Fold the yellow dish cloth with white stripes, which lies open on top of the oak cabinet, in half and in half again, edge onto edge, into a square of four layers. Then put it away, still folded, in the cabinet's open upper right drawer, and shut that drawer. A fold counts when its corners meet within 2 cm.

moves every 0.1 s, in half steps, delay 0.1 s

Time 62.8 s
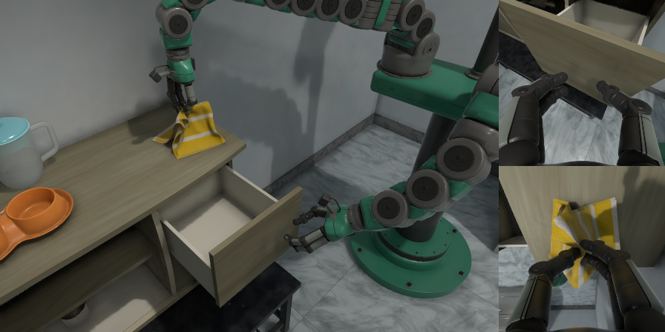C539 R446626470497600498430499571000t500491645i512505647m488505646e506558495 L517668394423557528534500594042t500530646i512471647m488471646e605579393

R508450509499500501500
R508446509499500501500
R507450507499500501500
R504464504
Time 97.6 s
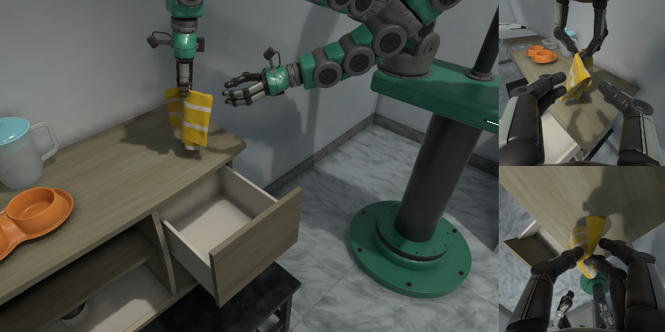C539 R451606456488599494488504599008t500495644i512532646m488508648e514547488 L478609459402520497497500600049t500534646i512468647m488468646e592549459

L467526509499490520500
L469520505500494511500
L469506499
L469504496
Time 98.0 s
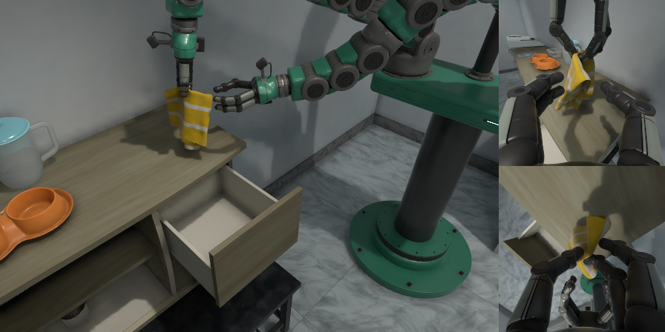C539 R451606456488599494488505599008t500495644i512532646m488508648e514546488 L471613461401510492492500600053t500536646i512466647m488466646e586561465

L472502496
L476502498
L480500497
L486500497
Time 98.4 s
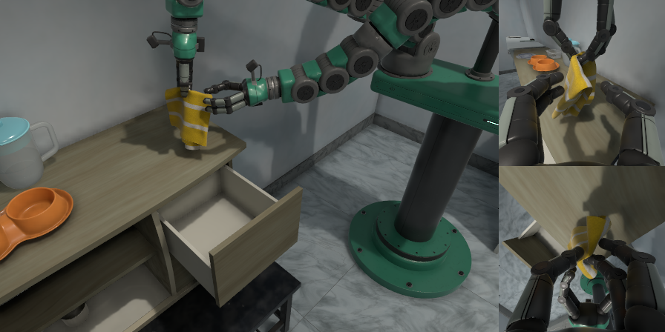C539 R451606456488599494488505599008t500495644i512532646m488508648e514546488 L465614460401509491491500600053t500536646i512466647m488466646e582565467

hold
hold
hold
hold
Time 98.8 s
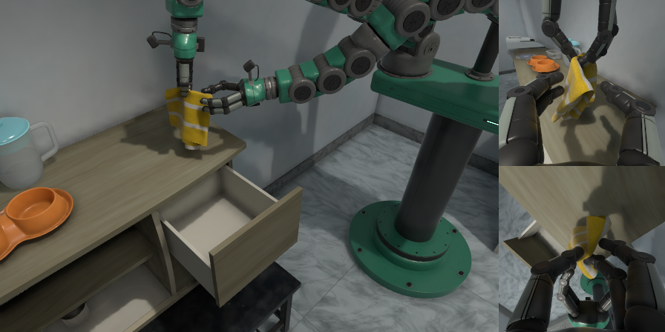C539 R451606456488599494488505599008t500495644i512532646m488508648e514547488 L464614460401509491491500600053t500536646i512466647m488466646e581566467

hold
hold
hold
hold
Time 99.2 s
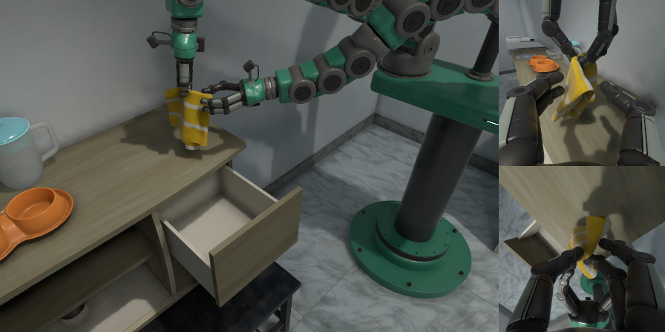C539 R451606456488599494488505599008t500495644i512532646m488508648e514547488 L464614460401509491491500600053t500536646i512466647m488466646e581566467

hold
L497498503500484500500t500496500i500504500m500504500
L496498504499468501500t500495500i500505500m500505500
L497500508499462501500t500495500i500505500
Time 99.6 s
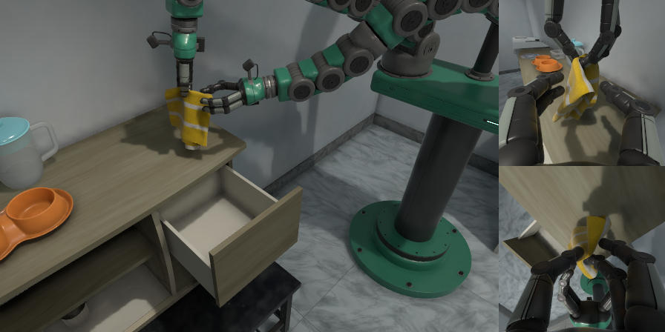C539 R451606456488599494488505599008t500495644i512532646m488508648e514547488 L464613460402509484484500599051t500535646i512467647m488467646e581566469

L500502506500464500500t500494500i500505500m500505500
L501500507500476500500t500494500i500505500m500505500
Lt500494500i500505500m500505500
Lt500494500i500506500m500505500
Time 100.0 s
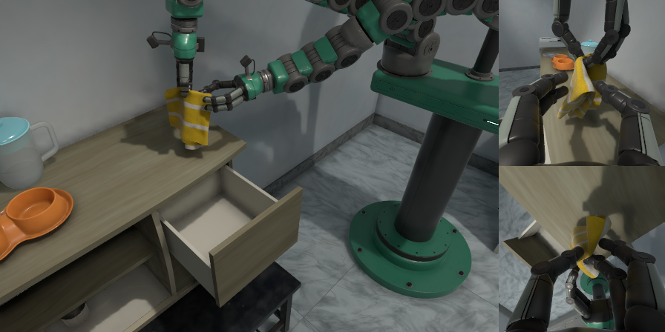C539 R451606456488599494488505599008t500495644i512532646m488508648e514547488 L464614460407509465464501593038t500528646i512473647m488473646e579569484

Lt500494500i500506500m500505500
Lt500494500i500505500m500505500
Lt500494500i500506500m500505500
Lt500494500i500506500m500505500
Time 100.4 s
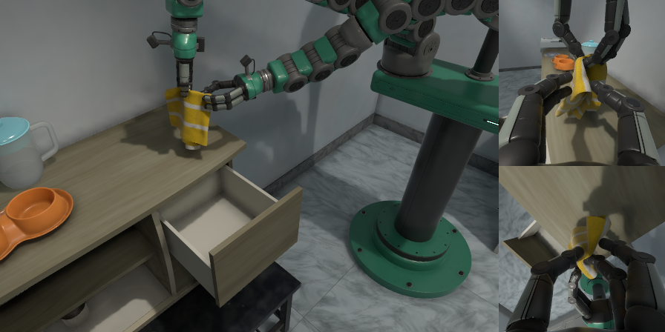C539 R451606456488599494488505599008t500495644i512532646m488508648e514547488 L464614460407509464464501593025t500521646i512479647m488478646e579570485

Lt500494500i500506500m500505500
Lt500494500i500506500m500505500
Lt500494500i500506500m500505500
Lt500494500i500506500m500505500
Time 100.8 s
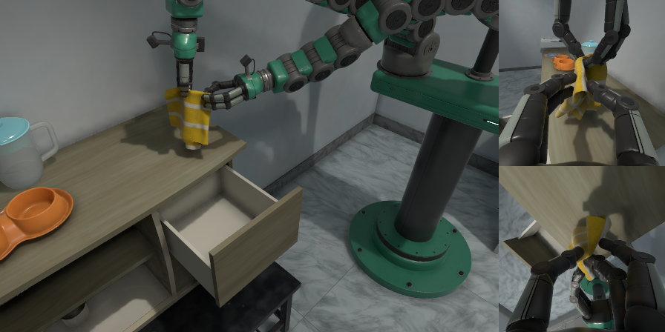C539 R451606456488599494488505599008t500495644i512532646m488508648e514547488 L464614460407509464464501593012t500514646i512486647m488484646e579570485

Lt500494500i500506500m500505500
Lt500494500i500506500m500505500
Lt500494499i500506499m500505500
Lt500493499i500507499m500505500
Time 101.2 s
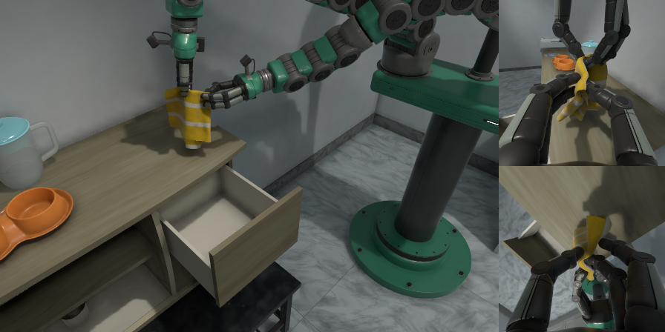C539 R451606456488599494488505599008t500495644i512532646m488508648e514547488 L464614460407509464464501593002t500508647i512491648m488489647e579570485

Lt500497499i500508499m500506500
Li500503499m500507499
Lm500508498
Lm500509498
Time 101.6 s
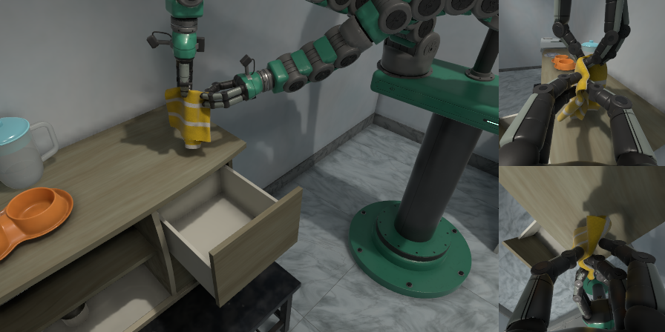C539 R451606456488599494488505599008t500495644i512532646m488508648e514547488 L464614460407509464464501593001t500509647i512492649m488491648e579570485

Li500505498m500506499
Lt500490495i500510496m500507496
Lt500483492i500514494m500511494
Lt500479489i500517492m500515492
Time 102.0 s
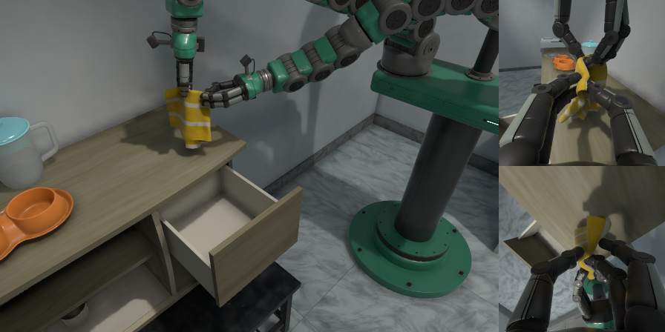C539 R451606456488599494488505599008t500495644i512532646m488508648e514547488 L464614460407509464464501593000t500509647i512492648m488493648e579570485

hold
Lm500515493
hold
hold
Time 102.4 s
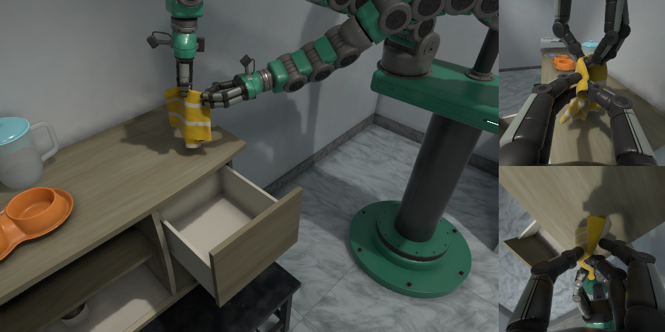C539 R451606456488599494488504599008t500495644i512532646m488508648e514547488 L464614460407509464464501593000t500508646i512492648m488493647e579570485

hold
hold
hold
hold
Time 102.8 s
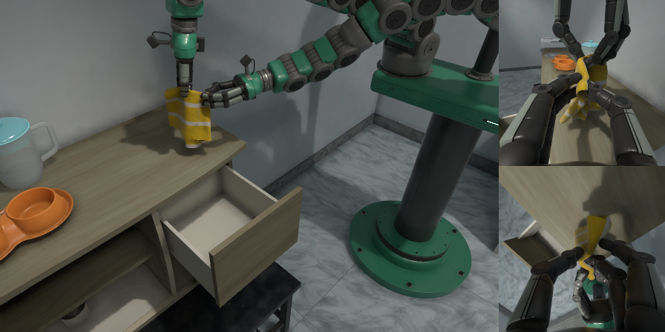C539 R451606456488599494488505599008t500495644i512532646m488508648e514547488 L464614460407509464464501593000t500508646i512493648m488493647e579570485

hold
hold
R501500499500496500500 L500498497503502494500
R500500497501490501500 L503496494505506490500
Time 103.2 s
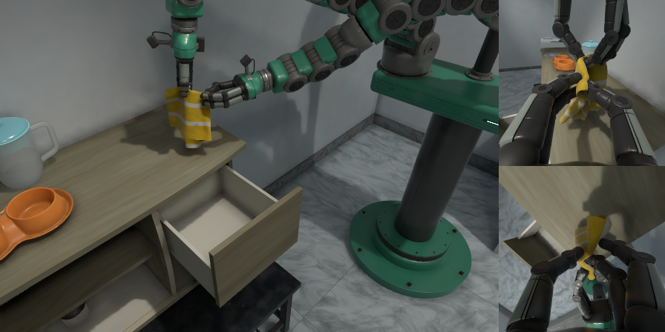C539 R451606456488599494487504599008t500495644i512532646m488508648e514547488 L464614460407509464464501593000t500508646i512493648m488493647e579570485

R499500496501482501500 L504492493508510485500
R500502494501478501500 L505490490509512480500
R502502493501476501500 L505492487509514478500
R502502493503474503500 L505490487509514478500
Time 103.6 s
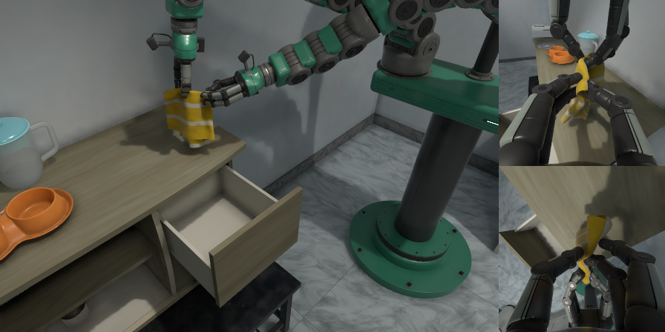C539 R451606455487599493474503596008t500495644i512532646m488508648e514547489 L464612459407522471471499596000t500508646i512493647m488493647e581562479

R500502494503474503500 L503488486509514478500
R500502494504476502500 L503486486508514476500
R500502494503478500500 L500488489506512478500
R499502496501480501500e499510493 L499490493506510483500
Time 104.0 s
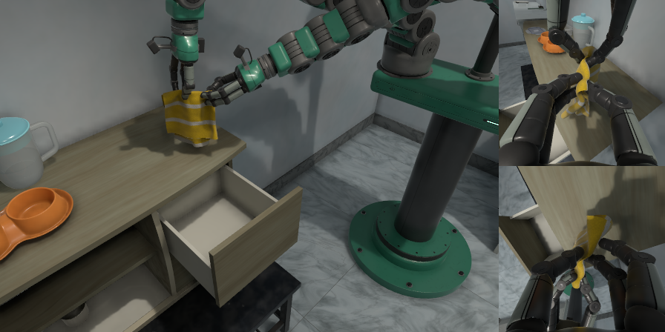C539 R451607453487599494456500590008t500495644i512532646m488508648e514548488 L465610457410538482479498598000t500508646i512493647m488493647e583553471

R501500499501486501500e506498492 L499496496505508490500
L500500497
R501500499500498500500
L501502499
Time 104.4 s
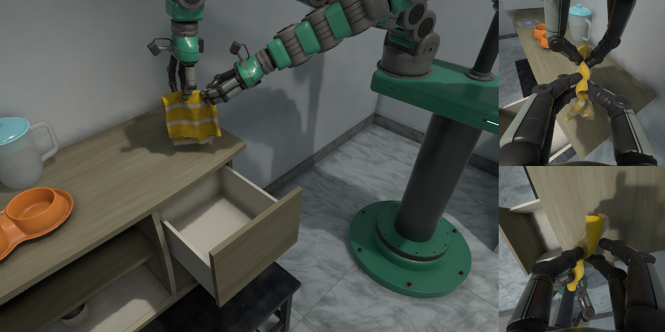C539 R451607453487599493449499586008t500495644i512532646m488508648e514549487 L465609456411544486483497599000t500508646i512493647m488493647e583549469

L500502500e503508494
Le504510496
L500502500e506512495
R500500500 Le507514496
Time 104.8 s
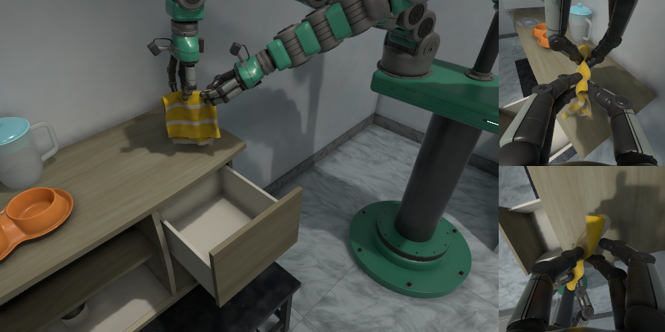C539 R451607453487599493449499586008t500495644i512532646m488508648e514549487 L465609456411544486483497599000t500508646i512493647m488493647e583549468

Le509516497
Le509518497
Le510520499
hold
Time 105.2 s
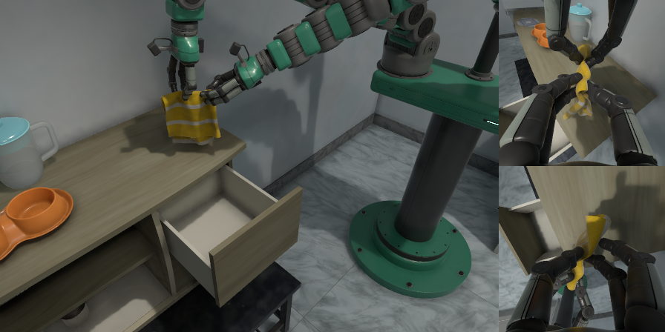C539 R451607453487599493449499586008t500495644i512532646m488508648e514549487 L465609456411544486483497599000t500508646i512493647m488493647e583549468

Le511524500
R500500500 L504512496
L500502500
R500498500 Le503508506
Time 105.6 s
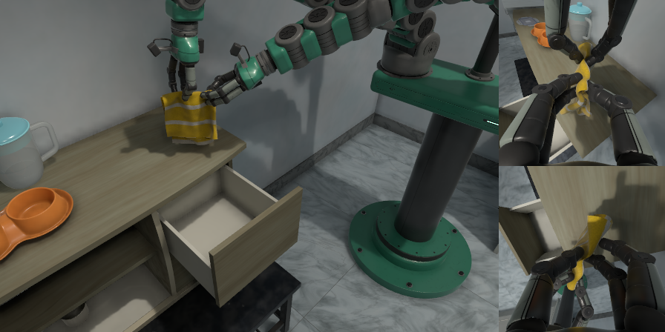C539 R451607453487599493449499586008t500495644i512532646m488508648e514549487 L465610455411544486483497599000t500508646i512493647m488493647e584552468

L500498500
hold
R500500500 L500502500
Le503510506
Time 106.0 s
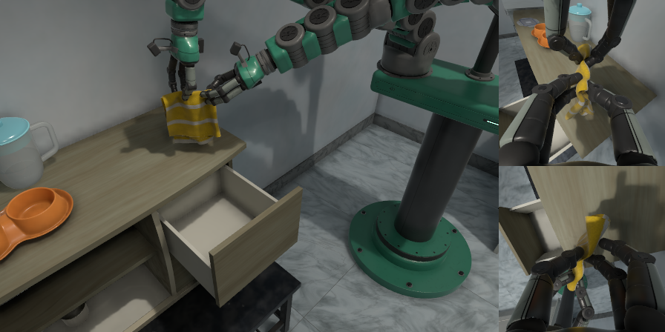C539 R451607453487599493449499586008t500495644i512532646m488508648e514550487 L465609456411544486483497599000t500508646i512493647m488493647e585552468

hold
hold
R500500500
Le503508506
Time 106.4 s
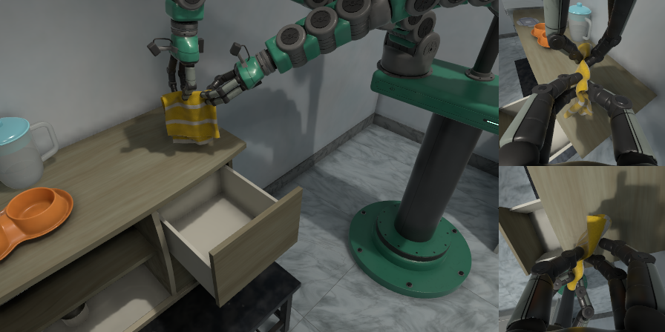C539 R451607453487599493449499586008t500495644i512532646m488508648e514550487 L465610456411544486483497599000t500508646i512493647m488493647e585553469

hold
L499498499
Le501506504
hold
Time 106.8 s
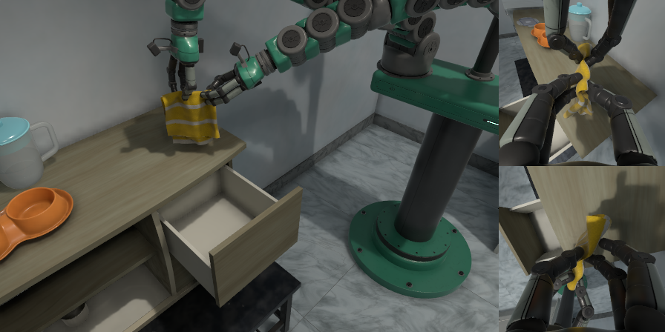C539 R451607453487599493449499586008t500495644i512532646m488508648e514550487 L465610456411544486483497599000t500508646i512493647m488493647e585554470

R500500500500498500500 L499494501
R501500499501494501500 L494488503500504497500
R501500499501492501500 L497494500502506493500e488468478
R500500497500494500500 L506504492502504493500
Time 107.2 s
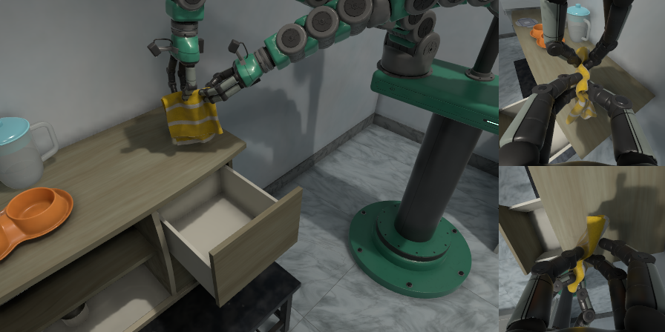C539 R451607452487599493446499584008t500495644i512532646m488508648e514549487 L464608456412545487485497599000t500508646i512493647m488493647e585553469

hold
R500502500 L503504497500500497500
L501504499
hold
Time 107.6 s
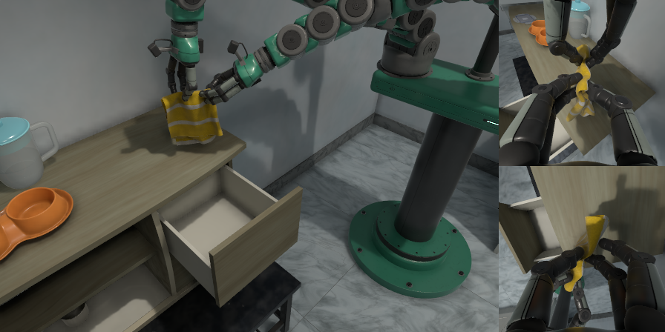C539 R451607452487599493445499583008t500495644i512532646m488508648e514549487 L465609455413548488485497599000t500508646i512493647m488493647e584550467

R500500500
hold
hold
hold
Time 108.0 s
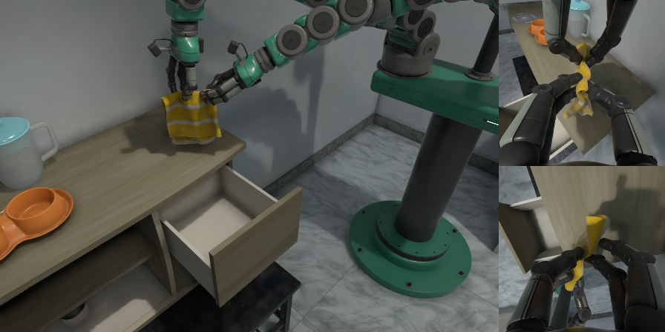C539 R451607453487599493445499583008t500495644i512532646m488508648e514549487 L465609455413548489485497599000t500508646i512493647m488493647e584550467

hold
hold
hold
hold
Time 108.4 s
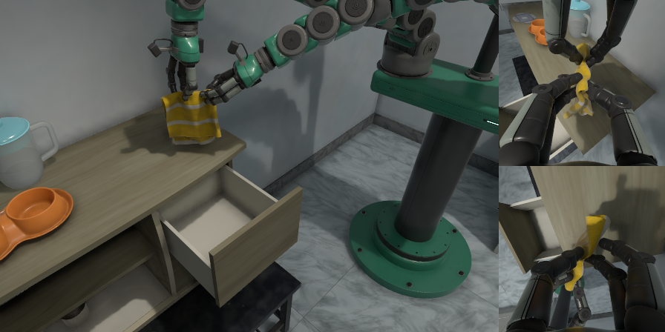C539 R451607453487599493445499583008t500495644i512532646m488508648e514549487 L465609455413548489485497599000t500508646i512493647m488493647e584550467

hold
hold
hold
hold
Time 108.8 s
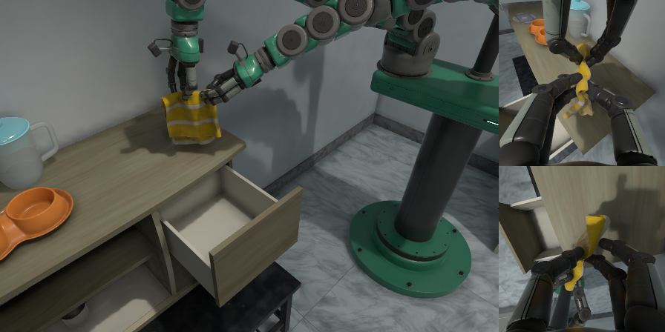C539 R451607453487599493445499583008t500496644i512532646m488508648e514549487 L465609455413548489485497599000t500508646i512493647m488493647e584550467

hold
hold
hold
hold
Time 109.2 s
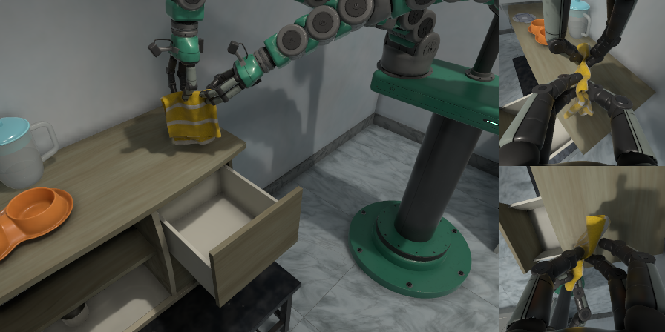C539 R451607453487599493445499583008t500496644i512532646m488508648e514549487 L465609455413548489485497599000t500508646i512493647m488493647e584550467

hold
hold
hold
hold
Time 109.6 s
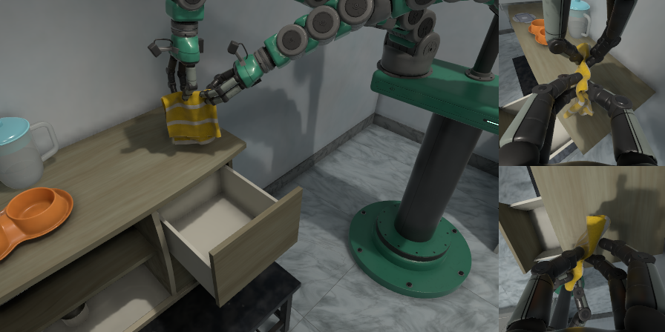C539 R451607453487599493445499583007t500496644i512532646m488508648e514549487 L465609455413548489485497599000t500508646i512493647m488493647e584550467

hold
hold
hold
hold
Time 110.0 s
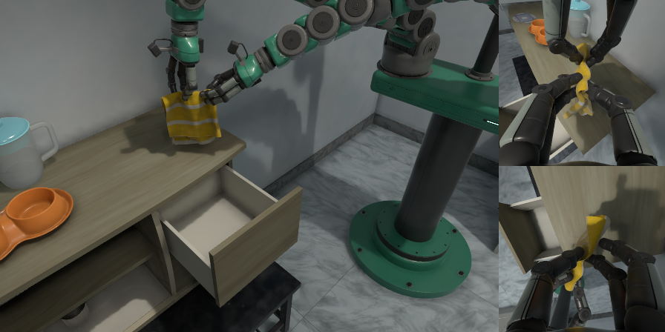C539 R451607453487599493445499583007t500496643i512532646m488508648e514549487 L465609455413548489485497599000t500508646i512493647m488493647e584550467

hold
hold
hold
hold
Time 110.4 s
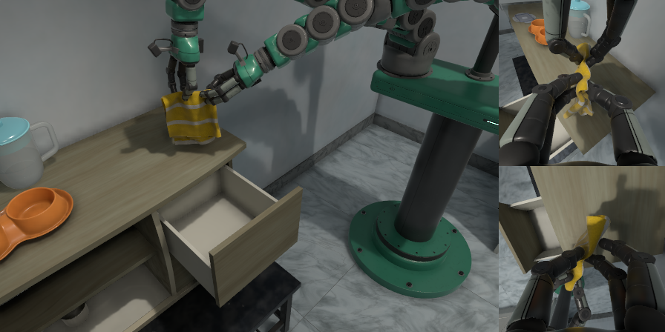C539 R451607453487599493445499583007t500496643i512532646m488508648e514549487 L465609455413548489485497599000t500508646i512493647m488493647e584550467

R499500499501498501500
R500500494500492503500 L500500500500498500500
R503502492500486506500 L501504499500494500500
R505504490500482508500 L499506499500490500500
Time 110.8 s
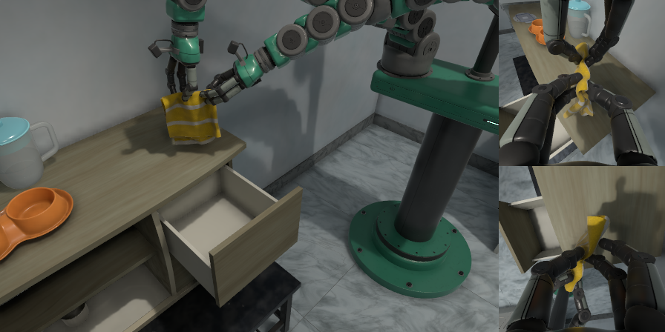C539 R451607452486599493442498581007t500496643i512532646m488508648e514548487 L465609455413548488484497599000t500508646i512493647m488493647e584550467

R503506489500478508500 L500506494500488500500
R503502489500480506500 L499502496500488500500
R503506492501484504500 L499502499501490501500
R501512501 L497508506
